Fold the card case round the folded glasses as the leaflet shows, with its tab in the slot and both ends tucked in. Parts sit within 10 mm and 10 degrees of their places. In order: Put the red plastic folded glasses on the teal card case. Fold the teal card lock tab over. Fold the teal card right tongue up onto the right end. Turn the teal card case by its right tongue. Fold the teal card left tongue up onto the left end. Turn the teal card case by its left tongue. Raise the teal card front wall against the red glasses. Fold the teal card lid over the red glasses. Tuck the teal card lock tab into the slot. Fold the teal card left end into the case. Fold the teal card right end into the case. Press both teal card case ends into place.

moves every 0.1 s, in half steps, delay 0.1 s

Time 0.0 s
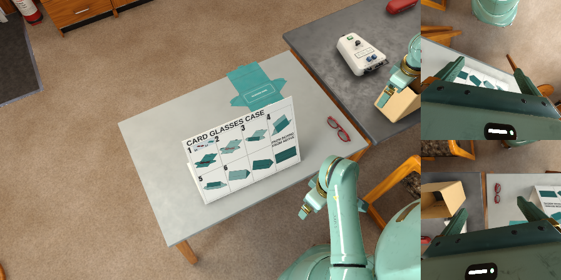C561 R636720409500600500422500437110e688640365 L564726322500600500422500437110e560669250

hold
L496498502503502503500
L489496503509504505500
L480494506516506509500
L475492509520508514500
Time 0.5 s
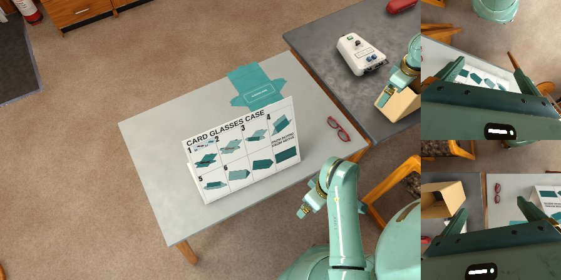C561 R636720409500600500422500437110e687640365 L561725323495600508420501440110e558670247

L473490511523510516500
L473490513525510518500
L473490513525510518500
L472486512524510515500
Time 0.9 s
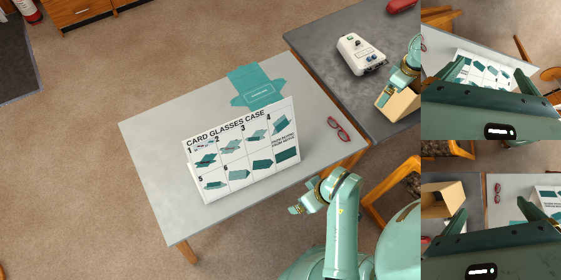C561 R636720409500600500422500437110e687640365 L556723326484596524416500445110e551670241

L478488509522510512500
L485492507516508509500
L492494503509504505500
hold
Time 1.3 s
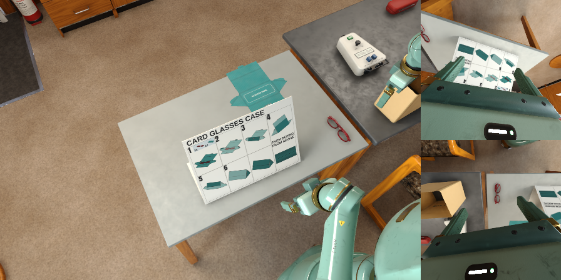C561 R636720409500600500422500437110e687640365 L552721327479591536413500450110e546669237

L500500500
hold
hold
hold
R501504499
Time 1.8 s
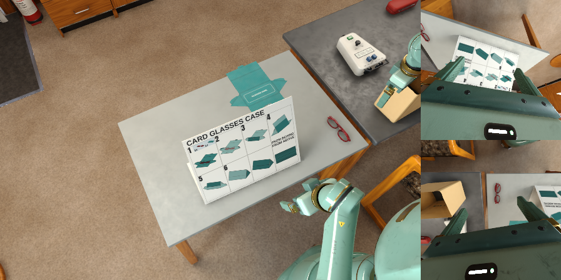C561 R636720409500600500422500437110e687640365 L552721327479591537413500450110e545669237

R501510499e500512500 L500498500e497512500
R499516499e501518501 Le497520500
R499520499e501522501 Le501526499
R500524500e500526500 Le506526500
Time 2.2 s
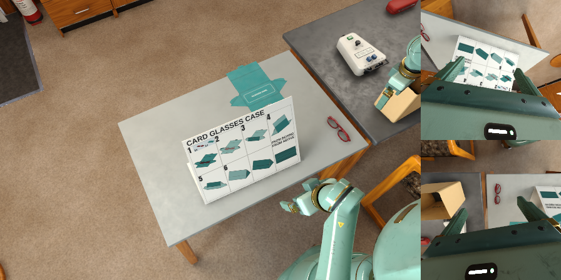C561 R636724409500600500422500437110e688643365 L552721327479591537413500450110e545673237

R500530500e500530500 Le506532500
R500532500e500534500 L501498499e507536501
R500536500e501538501 Le509540503
R500538500e501540501 Le510542504
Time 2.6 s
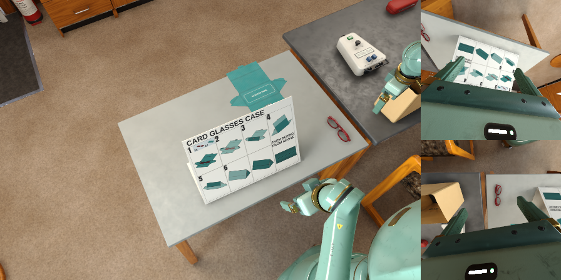C561 R636732409500600500422500437110e687651365 L552721327480591537413500450110e547680237

R500540500e500540500 Le513544507
R500540500e500540500 Le514542508
R501542499e500542500 Le514542508
R501542499e500542500 Le516542509
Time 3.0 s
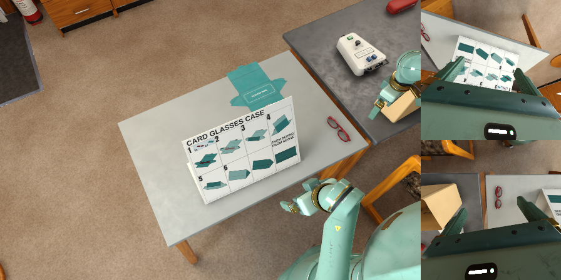C561 R637740409500600500422500437110e687660365 L552721327480591537413501450110e549690238

R499542499e500542500 Le519542512
R499540499e500540503 Le520542514
R500536500e501538501 Le522542515
R500534500e503538503 Le523542516
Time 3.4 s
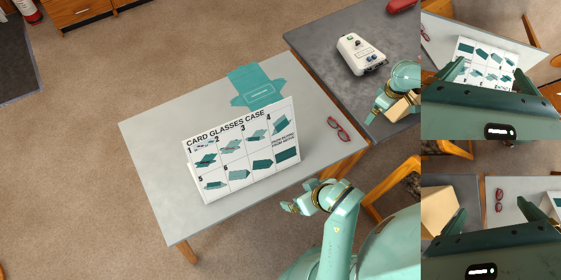C561 R636749409500600500422500437110e688669365 L552721327480591537413501450110e554699241

R500532500e501534501 L500500500e522538515
R500526500e501528501 Le519530512
R500522500e501522501 L500500500e517522511
R501518499e500518500 Le512518508
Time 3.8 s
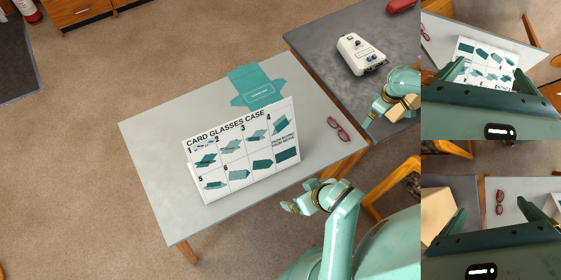C561 R636756409500600500422500437110e688675365 L552721327480591537413501450110e558706244

R500512500 L500502500
R500506500 Le506508503
hold
hold
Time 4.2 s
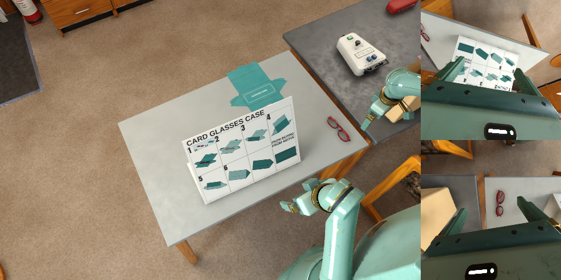C561 R636757409500600500422500437110e688677365 L552721327479591537413500450110e559708245

hold
hold
R496504502500502500470 L487502507501500501500
R492510506 L474506516503502503500
R488518510500504500500 L458512529504504501500
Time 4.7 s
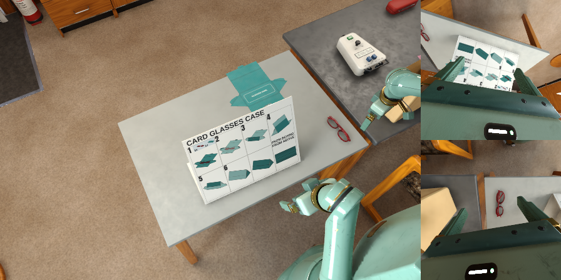C561 R636758410500600500422500438089e686678365 L550722328479590537413500450110e556708245

R485522510500506500500 L449516540506506503500
R482522510500508500500 L442518541507506504500
R483522512500508500500 L443518540509506503500e431486509
R485522510500506500500 L443518540507506501500
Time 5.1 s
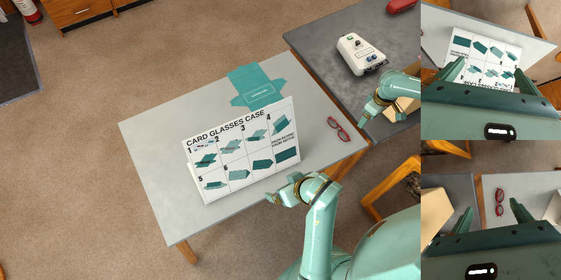C561 R632763413500600499418500442080e680681366 L537726338478588542411500454110e543705248

R483522512503506500500 L443518540506506503500
R483524512503508500500 L443518540507506504500
R483524512500508500500 L443518540509506503500
R482524510500506500500 L444518541507506501500
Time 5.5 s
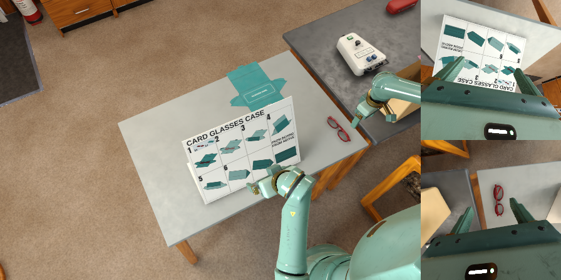C561 R629769415500600500415500447080e672684366 L525730347479586547409500458110e533702251

R482522510501506501500 L443518540506506503500
R485522510500508500500 L443518540507506504500
R485522513501508499500 L443516540509506503500
R483522512501506499500 L444516538509506503500
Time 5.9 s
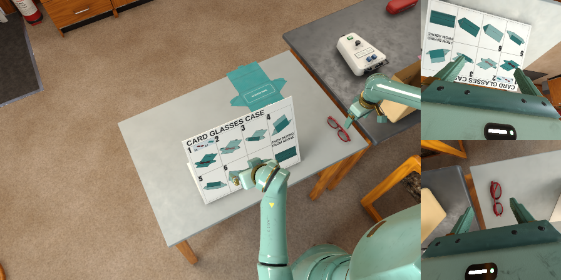C561 R625773417500600499413500451080e664686367 L514734355479583551408500462110e526698255

R485524510501506501500 L446516537507506504500
R483522512501506501500 L446516537507506504500
R483520512500506500500 L447516538507506504500
R489516509501506499500 L458514529506504503500
